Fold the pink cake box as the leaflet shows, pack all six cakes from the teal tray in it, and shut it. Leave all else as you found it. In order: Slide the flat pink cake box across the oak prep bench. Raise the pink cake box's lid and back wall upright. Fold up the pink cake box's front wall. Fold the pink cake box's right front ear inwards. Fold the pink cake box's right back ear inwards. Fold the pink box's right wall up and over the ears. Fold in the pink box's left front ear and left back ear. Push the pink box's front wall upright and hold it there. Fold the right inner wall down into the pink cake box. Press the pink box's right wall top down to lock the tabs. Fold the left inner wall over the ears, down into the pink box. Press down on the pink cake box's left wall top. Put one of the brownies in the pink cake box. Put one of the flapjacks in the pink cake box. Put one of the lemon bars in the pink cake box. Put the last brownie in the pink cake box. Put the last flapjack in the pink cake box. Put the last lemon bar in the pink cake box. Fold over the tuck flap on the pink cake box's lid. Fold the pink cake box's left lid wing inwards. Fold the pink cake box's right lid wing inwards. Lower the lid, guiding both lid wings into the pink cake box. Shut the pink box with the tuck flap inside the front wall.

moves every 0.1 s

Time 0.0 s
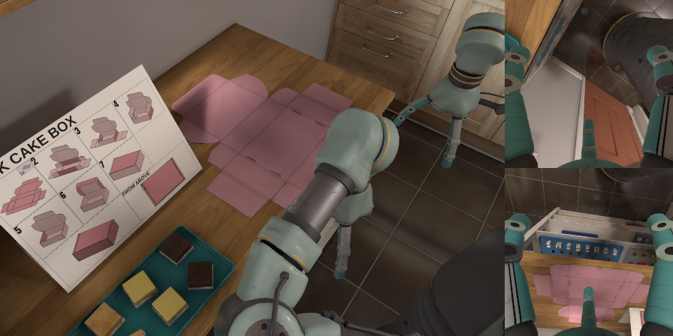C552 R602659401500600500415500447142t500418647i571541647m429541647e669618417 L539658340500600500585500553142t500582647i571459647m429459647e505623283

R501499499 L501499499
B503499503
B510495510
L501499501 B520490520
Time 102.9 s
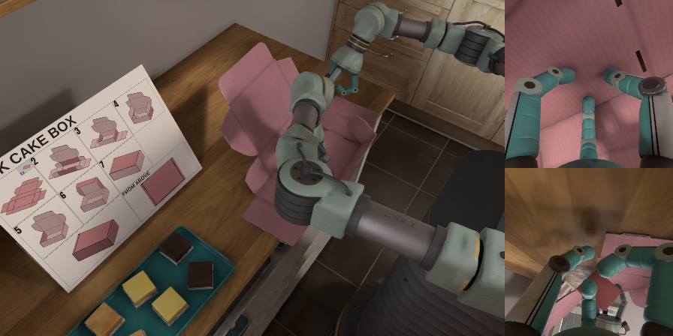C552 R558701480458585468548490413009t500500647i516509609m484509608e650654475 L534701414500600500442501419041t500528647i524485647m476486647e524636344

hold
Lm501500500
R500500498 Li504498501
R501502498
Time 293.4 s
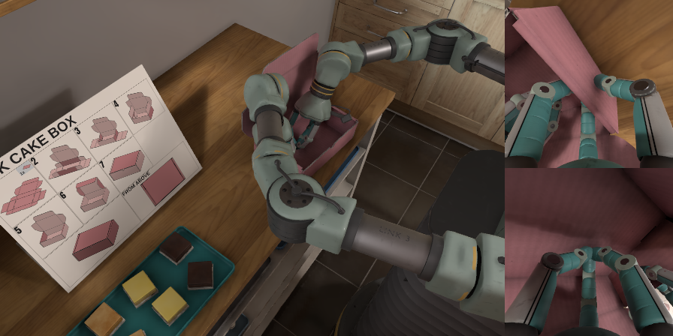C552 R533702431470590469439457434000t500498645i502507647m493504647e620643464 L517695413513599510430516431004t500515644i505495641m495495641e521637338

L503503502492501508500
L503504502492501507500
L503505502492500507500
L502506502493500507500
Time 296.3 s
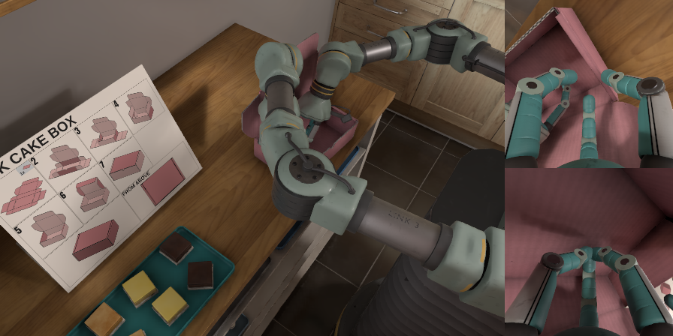C552 R533702431470590469439457434000t500498645i502507647m493504647e620643464 L519680414507600505429508430036t500526647i522487646m478487647e523626341

hold
hold
L501496499505499495500t500496500i497502500m504502500
L501493499511497491500t500495500i496502500
L501492498515496487500t500495500i496502500m505503500
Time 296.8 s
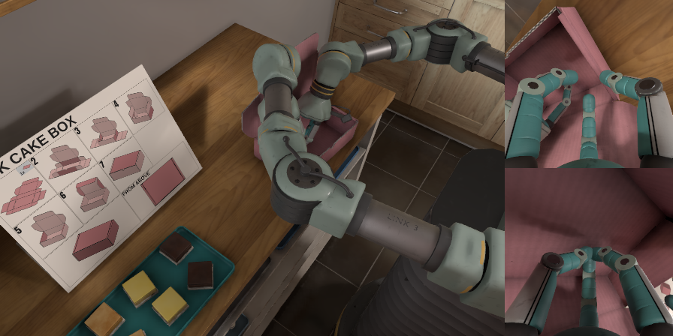C552 R533702431470590469439457434000t500498645i502507647m493505647e620643464 L519680414509599507430511430033t500524647i521488647m479488647e522628339

L501491499516495486500t500495500i496502500m505503500
L502492499517495485500t500495500i496502500m505503500
L504493501517495485500t500495500i496503500m505503500
L505494501517495486500t500495500i496503500m505503500
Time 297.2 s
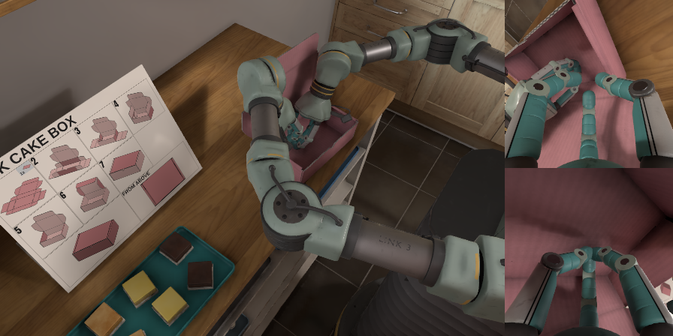C552 R533702431470590469439457434000t500498645i502507647m493504647e620643464 L520677414525593528438537431019t500517647i516491647m485492647e518635330

L505495502517495486500t500495500i496503500m505503500
L506496503517495486500t500495500i496502500m505503500
L506497504517495485500t500495500i495502500m505503500
L506499504517495485500t500495500i495502500m505503500
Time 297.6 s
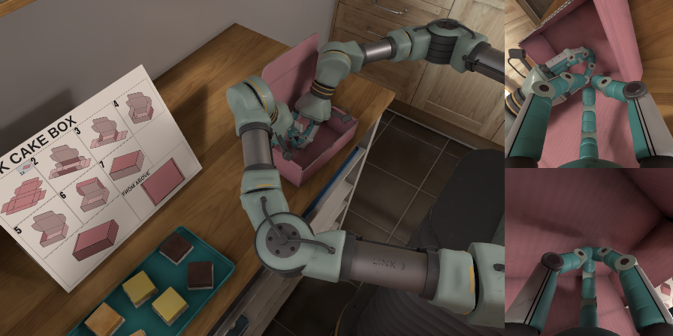C552 R533702431470590469439457434000t500498645i502507647m493504647e620643464 L522676416536581546449558437007t500511647i511493647m491495647e517645323

L507500505517495485500t500495500i495503500m505503500
L508501506518496486500t500495500i495503500m504502499
L510502508518496487500i495503500
L511504509518496487500t500495498i494503497m507504496
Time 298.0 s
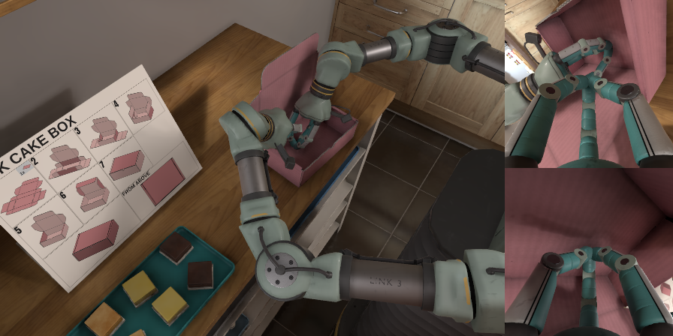C552 R533702431470590469439457434000t500498645i502507647m493504647e620643464 L524676418545564562462577448000t500507648i507495648m493496648e519657317

L512505511518496487500t500487493i485509490m517510489
L512506510518496487500t500479487i475515480m527516480
L511507509516496489500t500475482i470518473m531519472
L510509508512497492500t500475483i471517474
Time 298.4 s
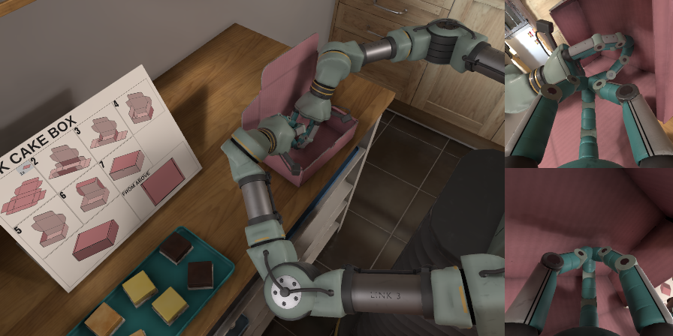C552 R533702431470590469439457434000t500498645i502507647m493504647e620643464 L528677422550544575476590463000t500506647i506497647m495497647e523670315

L508511507t500476483
L506512505
L504511502
L502511501
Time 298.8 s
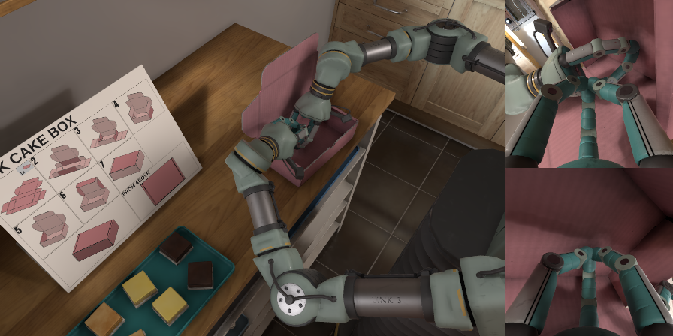C552 R533702431470590469439457434000t500498645i502507647m493504647e620643464 L530681424550538578480593468000t500505646i505497647m495497647e526676315

L502510500
L501510500
L501512500
L501514500
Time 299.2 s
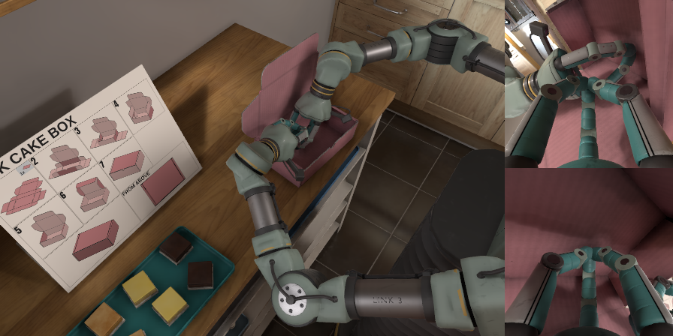C552 R533702431470590469439457434000t500498645i502507647m493504647e620643464 L530682424550539578479592468000t500505646i505496647m495496647e526676315

L501516500
L501517499
L502518499t500477484
hold
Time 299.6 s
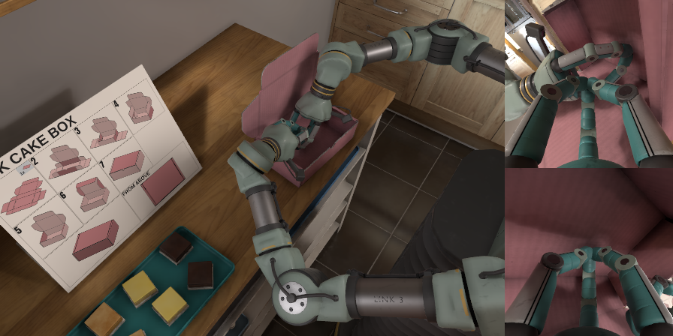C552 R533702431470590469439457434000t500498645i502507647m493504647e619643464 L530683425549541577477591466000t500504646i505496647m495496647e526675316

hold
hold
hold
L502508499
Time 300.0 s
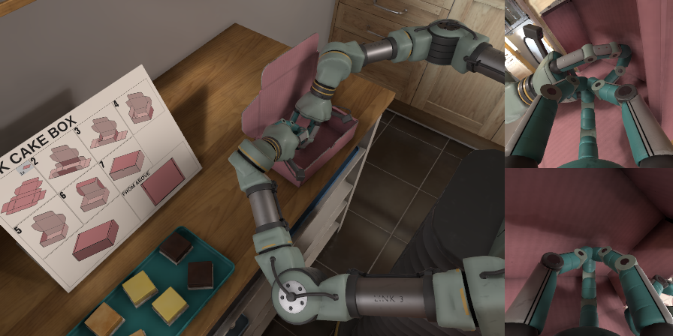C552 R533702431470590469439457434000t500498645i502507647m493504647e619643464 L530684425548542577476591465000t500504646i505496647m495496647e526675316

L502500499
L502493499
L501486499
L500481498503500497500
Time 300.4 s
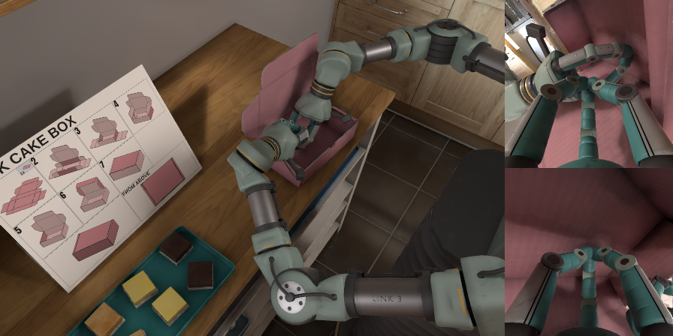C552 R533702431470590469439457434000t500498645i502507647m493504646e620643464 L530682425549540577478591466000t500505646i505496647m495496647e526675315

L497478496500501500500
L494478492494502505500
L490480487488504509500
R501503499 L484481479483505512500
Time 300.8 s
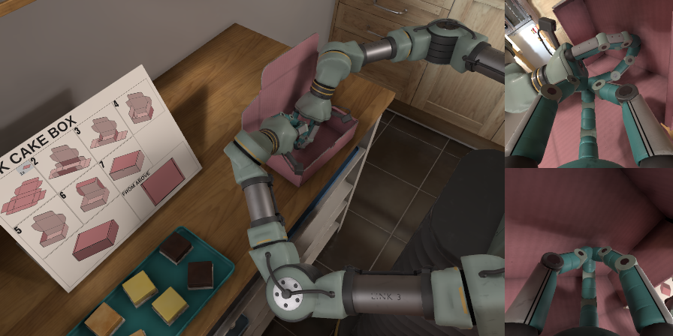C552 R533702431470590469439457434000t500498645i502507647m493504647e620643464 L529677423550543575476590464000t500505646i505496647m495496647e523669315

R500501500 L480483475482505513500
L484487479486504510500
R500501501 L491492487492502506500
hold
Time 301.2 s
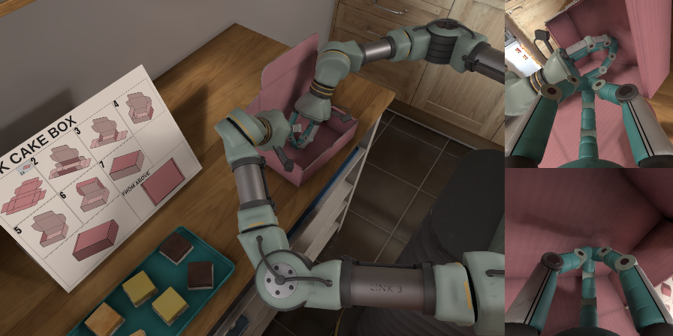C552 R533702431471590469438457434000t500498645i502507647m492504647e619643464 L523673416547561564464579451000t500505646i505496647m495496647e518656315

hold
hold
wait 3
L502499501
hold
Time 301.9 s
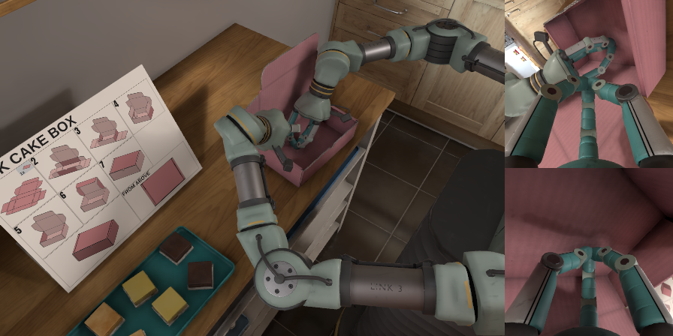C552 R533702431471590469438457434000t500498645i502507647m492504647e619643464 L523672415546563563462578450000t500505646i505496647m495496647e518655315

hold
hold
hold
R500497500 L494495488494502505500t500482487i476515479m526516478
R500491500 L486492476488504509500t500504497i497502493m504503493
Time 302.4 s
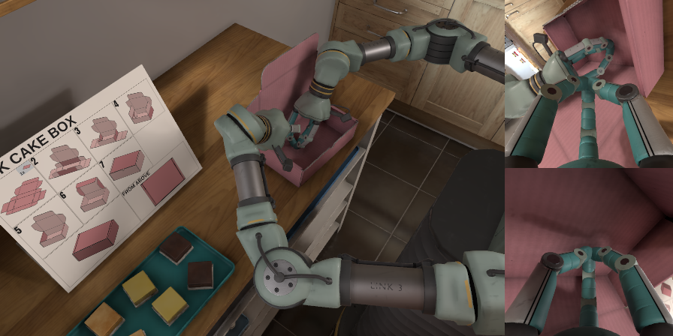C552 R533701431471591469438457434000t500497646i502507647m492504646e619642464 L522672414545566560460575448000t500506646i506497646m495497647e518654315

R501483501500500501500 L482489468484506514500t500528501i523487500m477488500
R503475500 L484489465484508516500t500533501i530482501m471484500
R507467502499500502500 L487490464484510517500t500527502i528483503m471483502
R510461504498500502500 L489491462485511517500t500517500i518489501m480488501
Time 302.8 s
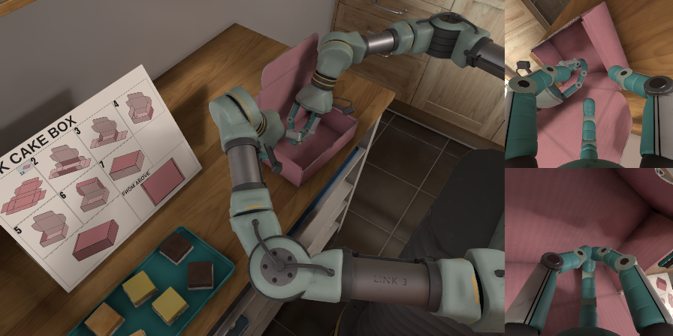C552 R534694432470590468439456434000t500497646i502507647m492504646e620639465 L516670402537582544444557440058t500537647i532481647m469482647e515642312

R512457506498500502500 L490493460485512517500m490494500
R514455507498499502500 L491494458485512518500
R517459508497499502500 L492494456485512518500
R521464509497499503500 L493494455485512518500
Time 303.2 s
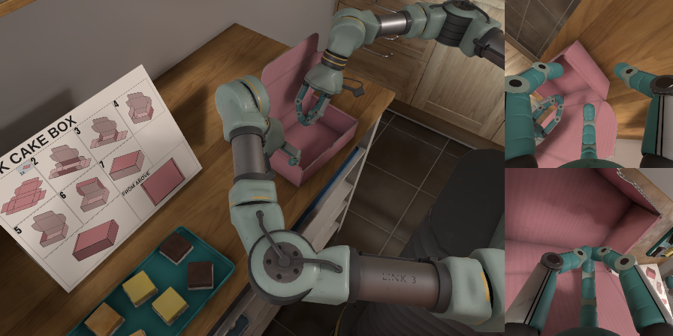C552 R538681434468588466440453435000t500497646i502507647m492504646e625632468 L513668389525594525427535441071t500543647i537478647m462478647e514631308

R527470513495500504500 L495495455485512517500
R535474518494500505500 L496496456486512517500
R544476525493500506500 L496497459486512517500
R551478529493500507500 L496497463486513517500
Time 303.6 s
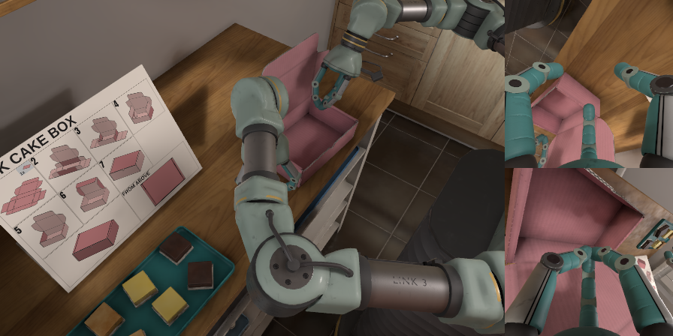C552 R549672440463584460443446438000t500497646i502507647m492504646e637631474 L511668374508599508415511448072t500544647i538478647m462478647e514622301

R556481533492500507500 L496497466490516513500
R558484536492500507500 L496498468494520508500
R555489538492500507500 L495498468497523503500
R550493538492501507500 L495499469499524501500
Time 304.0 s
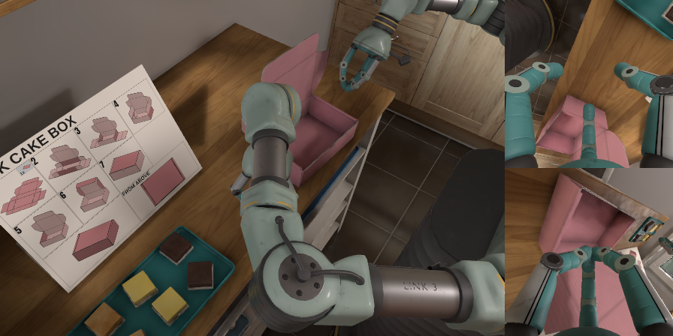C552 R566667452457577453448436444000t500497646i502507647m492504646e659633479 L509667364500600500405500468072t500544647i538478647m462478647e515617295

R548498538492502508500 L495500470500525500500
R547501539492503508500 L496501471500525500500
R547501540492504508500 L496501471500526500500
R546499540492504509500 L496501472500526500500
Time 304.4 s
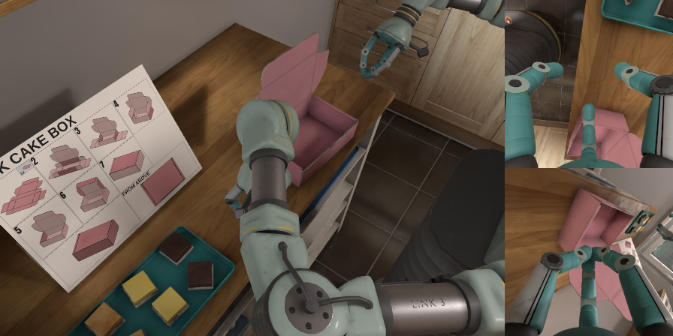C552 R579667463450570449451428450000t500497646i502507647m492504646e677637479 L507668356500600500400500492072t500544647i538478647m462478647e517616286

R546499541492504509500 L496502472500525500500
R543499540492503508500 L496503473500525500500
R531500530494502506500 L496503473500525500500
R517499516 L497504474499525500500
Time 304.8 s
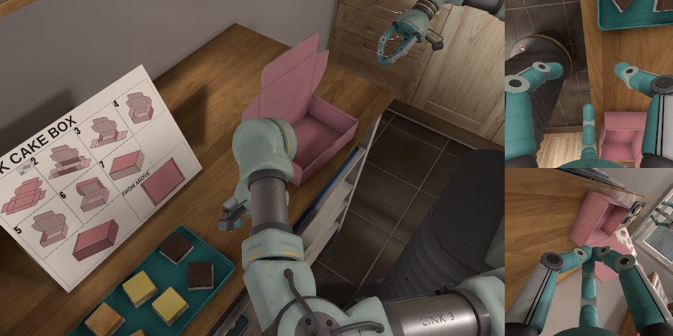C552 R593667477441559445457419459000t500497646i502507647m492504646e689638478 L506669346500600500403500524072t500544647i538478647m462478647e518616278

L497504475500525500500
L498504476500525500500
L498504477500526499500
R501499499 L498504479499526499500
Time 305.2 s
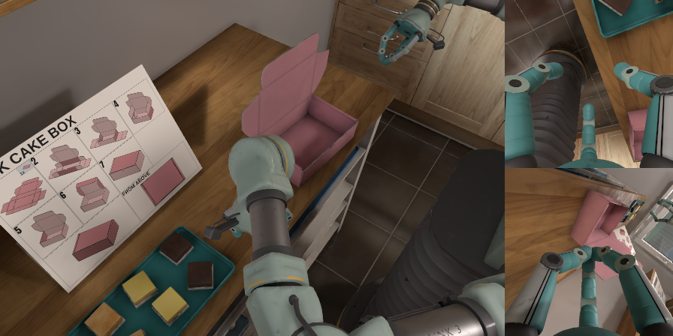C552 R593667478441558445457419460000t500497646i502507647m492504646e690639477 L505670340500600500412500547072t500544647i538478647m462478647e520617271

L499505481498525499500
L499506482498525499500
L500506483498525499500
L500506483499525499500
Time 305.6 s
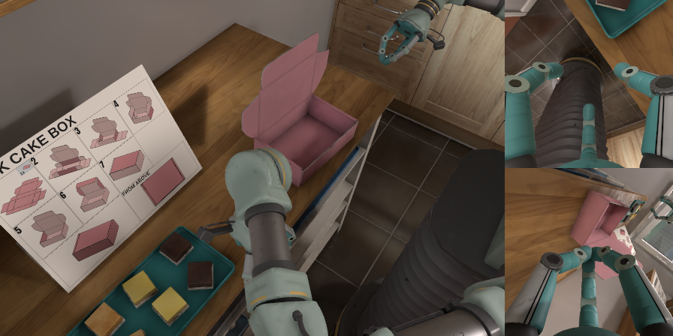C552 R593667478441558445457419460000t500497646i502507647m492504646e690639477 L505673333501600498431502572072t500544647i538478647m462478647e522617267

L500506484499525499500
L500506485499525499500
L499506486498525499500
L499507486498526499500
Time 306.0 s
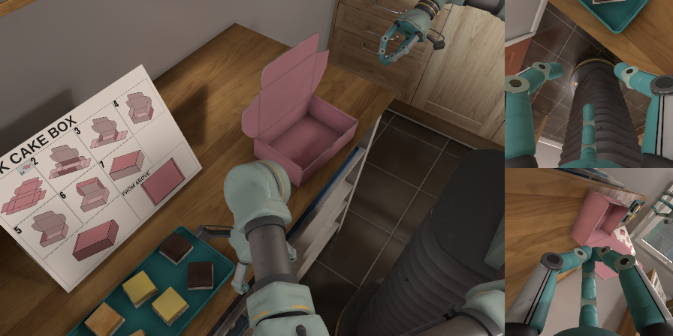C552 R593667478441559445457419460000t500497646i502507647m492504646e690639477 L504675329501600496450504587072t500544647i538478647m462478647e523618263

L499507487498526499500
L499508487498525499500
L500508488498525499500
L500508490499524499500
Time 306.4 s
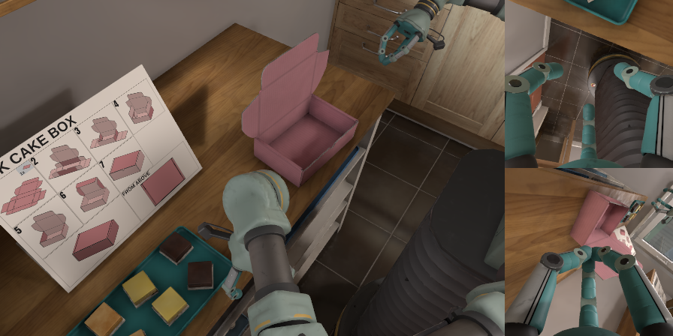C552 R593667478441559445457419460000t500497646i502507647m492504646e690639477 L504678325501600493480507598072t500544647i538478647m462478647e524618261

L500506493499517499500
hold
L500500498500504500500
L501499499
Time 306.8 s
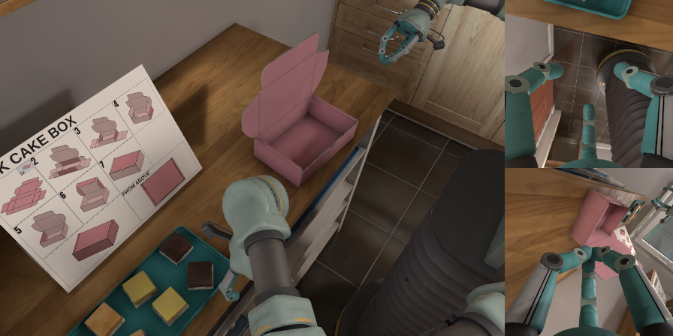C552 R593667478441559445457419460000t500497646i502507647m492504646e690639477 L504679324501600493492507599072t500544647i538478647m462478647e525618261

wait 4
L500499499
hold
hold
B503500500
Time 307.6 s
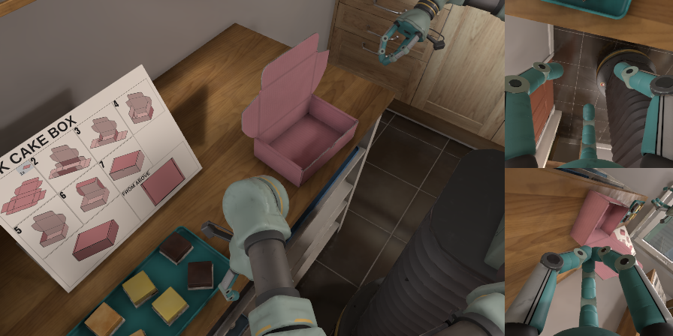C552 R593667478441559445457419460000t500497646i502507647m492504646e690639477 L504679324500600493492507599072t500544647i538478647m462478647e525618260

B512501500
R500499499 B523503500
L497501501 B534504499
R496501501 L496501501 B542504499
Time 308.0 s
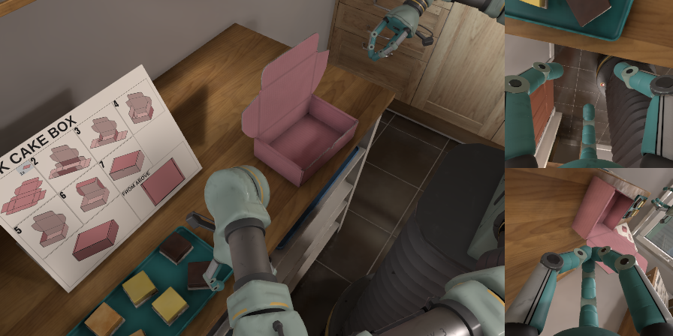C552 R587667482441558445457419460000t500497646i502507647m492504646e682639482 L497679328500600493492507599072t500544647i538478647m462478647e517618266

B547504499
B547505499
B542505499
B534504500
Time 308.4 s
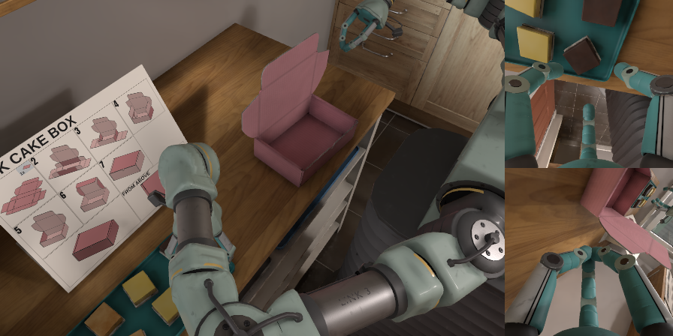C552 R568668494441559445457419460000t500497646i502507647m492504646e666639492 L478680340501600493493508599072t500544647i538478647m462478647e500618276

B524502500
B512501500
hold
hold
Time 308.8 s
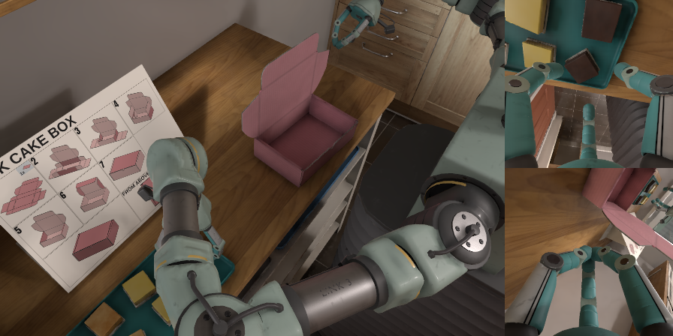C552 R564667496441559445457419460000t500497646i502507647m492504646e661639495 L474679342500600493493507599072t500544647i538478647m462478647e494618278

hold
hold
hold
hold
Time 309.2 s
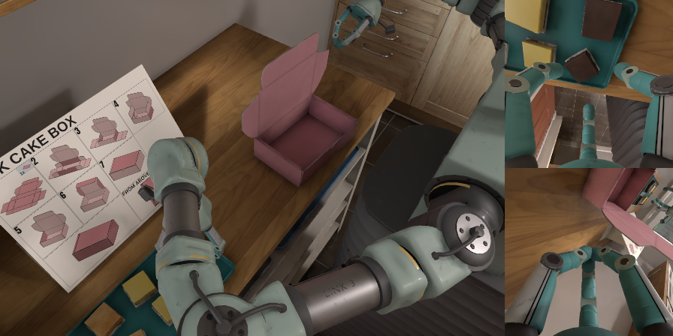C552 R564667496441559445457419460000t500497646i502507647m492504646e661639495 L473679342500600493493507599072t500544647i538478647m462478647e494618279

hold
hold
L503510495500499500500
L504522492500498500500
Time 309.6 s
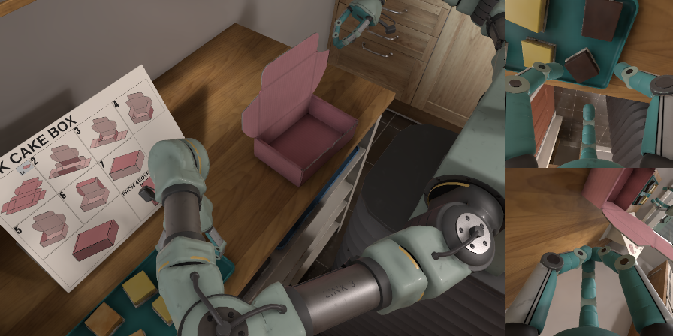C552 R564667496441558445457419460000t500497646i502507647m492504646e661639495 L474681342500600493492507599072t500544647i538478647m462478647e494619279

L504530491
L503529493501498500500
R500499499 L502526495
L502522497
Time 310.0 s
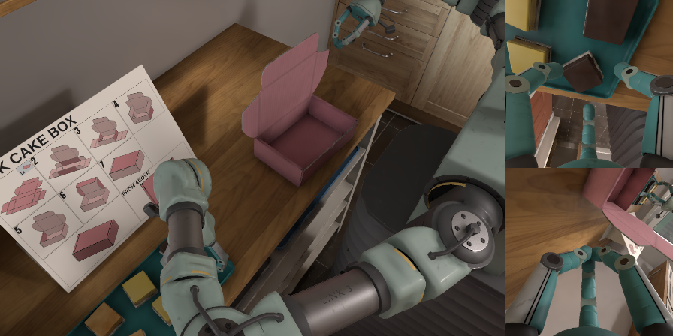C552 R564667496441559445457419460000t500497646i502507647m492504646e661639495 L474689340501600493490507599072t500544647i538478647m462478647e495623277

L501514498
L501507498
hold
hold
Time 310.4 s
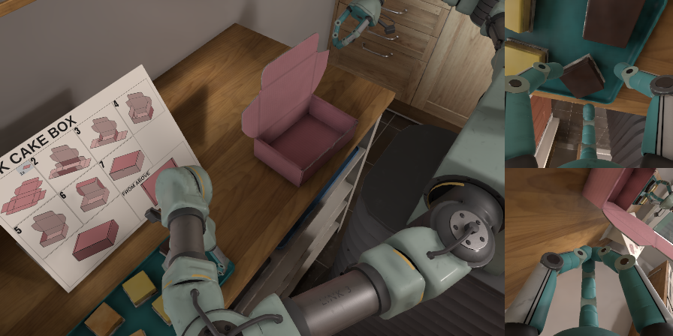C552 R564667496441559445457419460000t500497646i502507647m492504646e661639495 L475693339501600493490507599072t500544647i538478647m462478647e495625276

hold
L501503499
L501508499
L500512499
L499513499
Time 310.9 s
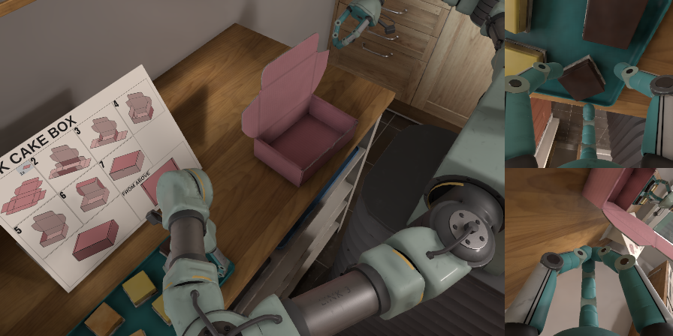C552 R564667496441559445457419460000t500497646i502507647m492504646e661639495 L475695339501600493490507599072t500544647i538478647m462478647e495626276

hold
hold
hold
L501500499
hold
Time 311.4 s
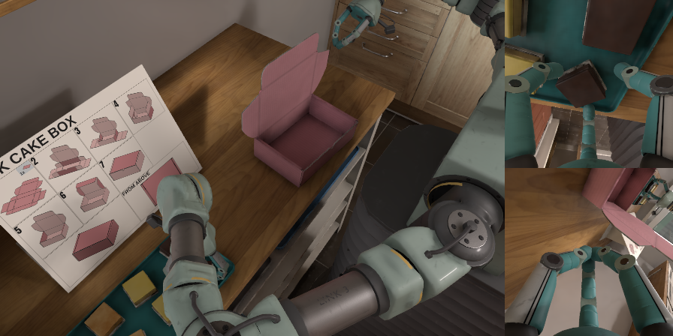C552 R564667496441559445457419460000t500497646i502507647m492504646e661639495 L474698339501600494490507599072t500544647i538478647m462478647e494627277

hold
hold
Lt500495500i496503500m504502500
Lt500487500i490507500m511506500
Lt500487500i490506500
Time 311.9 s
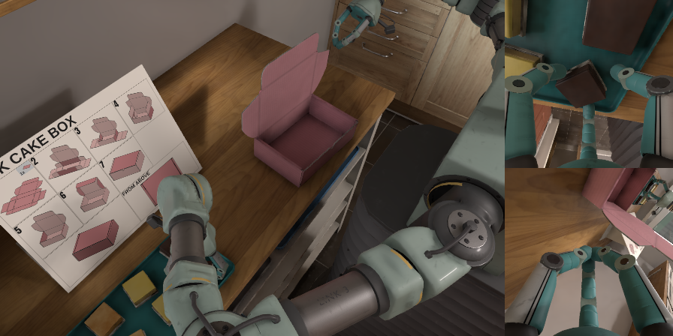C552 R564667496441559445457419460000t500497646i502507647m492504646e661639495 L474698339501600494490507599058t500536647i532482647m467481647e494627276

Lt500486500i489506500m511506500
Lt500486499i500499499m498499499
Lt500498499i496501499m504502499
Lt500499498i491504497m509504497
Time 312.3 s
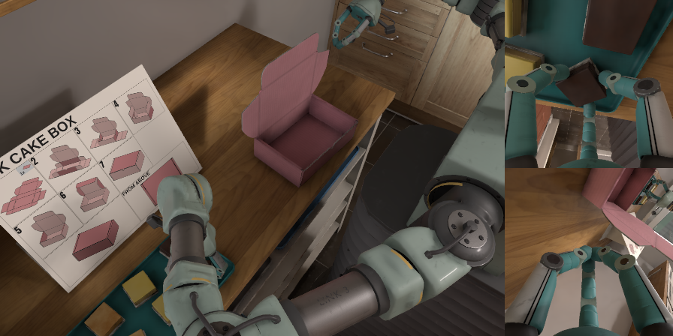C552 R564667496441559445457419460000t500497646i502507647m492504646e661639495 L474698339501600494490507599049t500524646i531483647m468483647e494627276

Lt500501498i490505497m511505497
hold
hold
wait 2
L501493500
